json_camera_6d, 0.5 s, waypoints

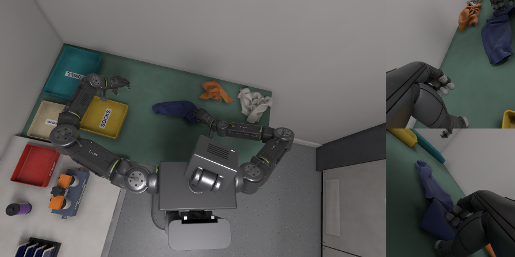R 18 -61 1280, -38 2 92, -62 -74 -24, 32, tips 13 17 104, 18 62 105, 4 62 105, -10 63 102, -23 64 92. L -372 -201 1162, -4 26 97, -83 53 -17, 45, tips 13 -10 104, 18 -68 105, 3 -68 105, -10 -68 102, -23 -70 92. Base. Camera 1213, 11 -30 -95
{"right": {"position": [0.018, -0.061, 1.280], "rotation": [-0.682, 0.669, -0.294, -0.623, -0.743, -0.244], "gripper": 0.032, "thumb": [0.013, 0.017, 0.104], "index": [0.018, 0.062, 0.105], "middle": [0.004, 0.062, 0.105], "ring": [-0.010, 0.063, 0.102], "little": [-0.023, 0.064, 0.092]}, "left": {"position": [-0.372, -0.201, 1.162], "rotation": [0.551, 0.812, -0.194, -0.834, 0.526, -0.170], "gripper": 0.045, "thumb": [0.013, -0.010, 0.104], "index": [0.018, -0.068, 0.105], "middle": [0.003, -0.068, 0.105], "ring": [-0.010, -0.068, 0.102], "little": [-0.023, -0.070, 0.092]}, "base": [0.000, 0.000, 0.000]}

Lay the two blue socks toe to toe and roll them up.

{"right": {"position": [0.018, -0.061, 1.280], "rotation": [-0.683, 0.669, -0.294, -0.623, -0.743, -0.243], "gripper": 0.022, "thumb": [0.013, 0.023, 0.104], "index": [0.018, 0.057, 0.105], "middle": [0.003, 0.055, 0.105], "ring": [-0.010, 0.054, 0.102], "little": [-0.023, 0.056, 0.092]}, "left": {"position": [-0.372, -0.200, 1.162], "rotation": [0.556, 0.810, -0.188, -0.830, 0.529, -0.173], "gripper": 0.046, "thumb": [0.013, -0.010, 0.104], "index": [0.017, -0.069, 0.105], "middle": [0.003, -0.068, 0.105], "ring": [-0.010, -0.068, 0.102], "little": [-0.023, -0.070, 0.092]}, "base": [0.000, 0.000, 0.000]}
